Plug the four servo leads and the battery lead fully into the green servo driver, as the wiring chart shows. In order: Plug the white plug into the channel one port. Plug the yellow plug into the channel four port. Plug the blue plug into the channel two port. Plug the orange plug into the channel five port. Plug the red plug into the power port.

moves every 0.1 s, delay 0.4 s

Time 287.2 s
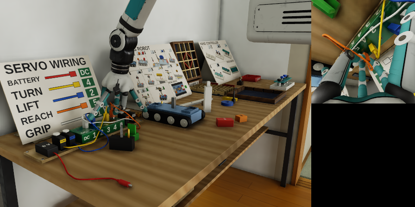C515 R467570482483598514438479576006t500497640i614463628m507520648r493504642l393466635e530430437

R503508496505500501500
R503508496505500501500
hold
hold
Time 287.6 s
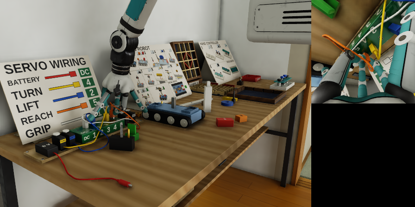C515 R467571482483597515438478575006t500497640i614463628m507521648r493504642l393466635e530430437

R503504499500499499500
hold
hold
R503506498501500500500
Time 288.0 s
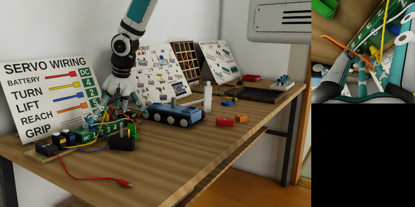C515 R467572481481596521439472574006t500498639i615464628m507521648r493504642l393466635e529429435

R504507497501500501500
R504508498501500502500
R504509498501500501500
R503508498501499500500
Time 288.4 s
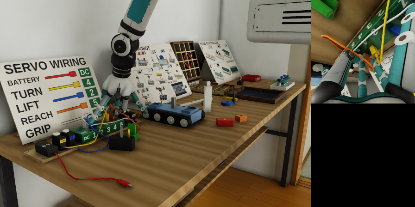C515 R467572481481596521439471574006t500498639i615464628m507521648r493504642l393466635e529429435

hold
hold
R502504499i503497496m493480490l495498495
R502501500
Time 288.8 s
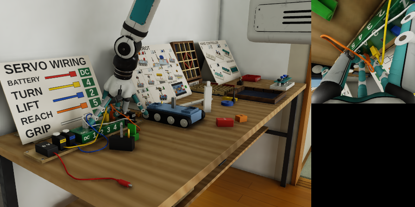C515 R467572481478595524440468573006t500499639i615464627m506522648r493504642l393466635e529429435

R501500500
Ri503498496
Rl495498495
hold
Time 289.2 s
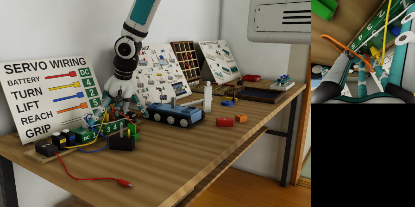C515 R467572481478595524440468573006t500499639i615464627m506522648r492505643l393466635e529429435

Rt500500497m501502500r500507503
Rt500490499i504498495m503504500r499509501
Rm504505500r499509501l495498495
Rt500490500r500508500
Rt500491503m502499500r496508502
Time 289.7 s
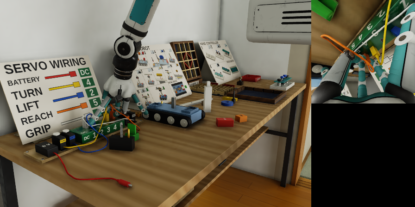C515 R467572481478595523439468573007t500499639i615464627m506522649r492505643l393465634e530429435

Rt500492506m503496499r494508503l495499495
Rt500493507m504495498r495505502l495499495
Rt500495506m504497499
Rt500493506m503499499
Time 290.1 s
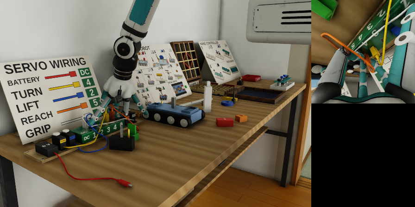C515 R467573481478595523439468573019t500490637i615464627m509526648r491512644l392465634e529429435

Rt500490507l495498495
Rt500488507m502499499
Rt500484508m500499500
Rt500482507l495499495
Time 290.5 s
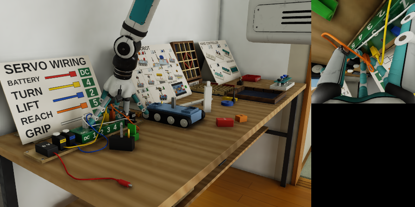C515 R467572481478595523439468573029t500483643i615464627m513522647r486520646l391465633e530429435

R502504500t500480506l495499495
R504501502t500479504
R505496504t500482503l495498495
R507490505t500485501l495498495
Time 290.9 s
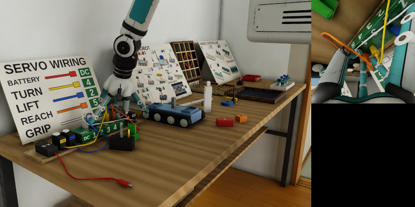C515 R467571481478595523439468573030t500482646i615464627m515522647r486520646l390464631e530428435

R507485506t500495500l495498495
R506479507498499498500t500509497l496499496
R504475506495498495500t500512498
R502474504492498493500t500510499m501500499
